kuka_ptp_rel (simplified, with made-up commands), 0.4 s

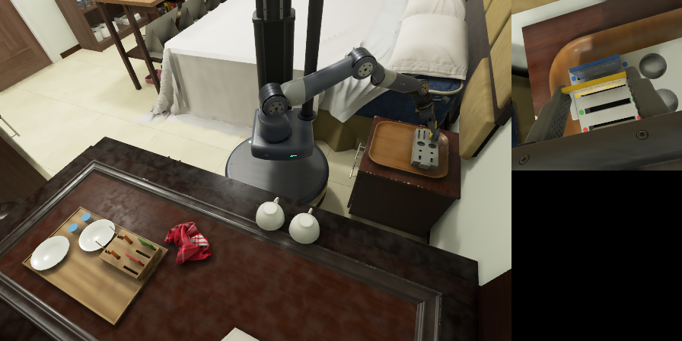R joints -103 78 35 -29 40 51, -45 754 106, 19 55 -81, 94 -33 0, 59. Torso joints 165. Base. Camera 1010 52 996, -65 -11 -75, -8 99 -8

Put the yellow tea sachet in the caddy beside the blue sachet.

PTP_REL {A1 0.01, A2 0.36, A3 0.00, A4 0.10, A5 -0.47, A6 -0.41}
GRIP(55.2)
